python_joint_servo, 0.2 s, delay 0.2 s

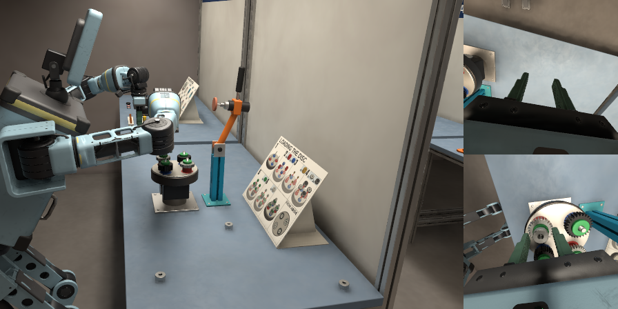R joints 124 1 -80 79 -87 101 -10, 487 62 213, 1 0 -100, 100 -2 1, 45. L joints 132 63 -82 112 -76 106 -137, 445 327 254, 0 -1 -100, 13 99 -1, 48. Torso joints 390. Base. Camera 118 -1413 719, 39 86 -32, 92 -39 6
right.servo_j([2.156, 0.017, -1.388, 1.381, -1.519, 1.765, -0.168])
right.gripper.move(0.045)
left.servo_j([2.312, 1.107, -1.439, 1.950, -1.326, 1.848, -2.385])
left.gripper.move(0.048)
torso.move(0.390)
base.move(0.000, 0.000, 0.000)

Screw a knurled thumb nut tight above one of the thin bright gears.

right.servo_j([2.156, 0.015, -1.388, 1.383, -1.519, 1.765, -0.166])
right.gripper.move(0.035)
